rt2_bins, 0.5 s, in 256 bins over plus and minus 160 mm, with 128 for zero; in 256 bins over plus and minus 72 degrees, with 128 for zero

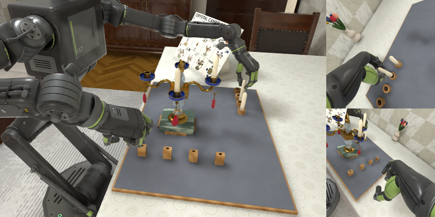R 410 -345 217, -8 26 -96, 83 56 9, 26, tips 16 18 106, 16 75 107, 6 43 74, -10 40 66, -22 39 60. L 670 246 118, 0 0 -100, -90 44 0, 9, tips 15 -34 124, 23 -61 125, 6 -56 125, -10 -41 58, -22 -41 53. Base. Camera 624 -777 616, -24 80 -54, 95 30 1

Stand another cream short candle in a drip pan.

0 128 128 128 128 128 128 185 128 128 128 128 128 128 128 128 128 128 128 128 128 128 128 128 128 134 128 128 128 255 128 128 128 128 128 128 128 128 128 128 128 128 128 128 128 128 128 128
